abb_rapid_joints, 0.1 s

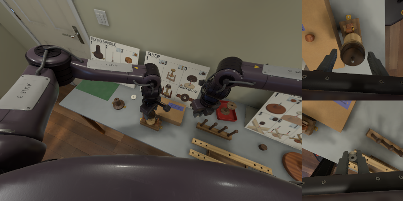R joints 98 54 -112 119 -74 -3 139, 398 -218 215, 0 0 -100, 25 -97 0, 17. L joints 86 16 -107 95 -72 -6 43, 421 20 159, 0 0 -100, -81 59 0, 66. Torso joints 858. Base. Head 3 57. Camera 126 2 755, 54 3 -84, 5 -100 0
T_ROB_R: MoveAbsJ [98.5,53.9,-112.3,118.8,-74.3,-3.1,138.9], vmax, fine, tool0;
T_ROB_R: g_MoveTo 16.6;
T_ROB_L: MoveAbsJ [85.7,15.7,-106.9,95.4,-72.3,-5.8,43.3], vmax, fine, tool0;
T_ROB_L: g_MoveTo 66.5;
Set_torso [858.3];
Set_base [0.0,0.0,0.0];
Set_head [3.0,57.4];

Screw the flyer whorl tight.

T_ROB_R: MoveAbsJ [98.8,54.0,-112.1,119.0,-74.5,-2.8,139.0], vmax, fine, tool0;
T_ROB_R: g_MoveTo 0.0;
T_ROB_L: MoveAbsJ [85.9,15.8,-106.6,95.6,-72.5,-5.7,72.4], vmax, fine, tool0;
Set_torso [855.6];
Set_base [-0.1,0.0,0.0];
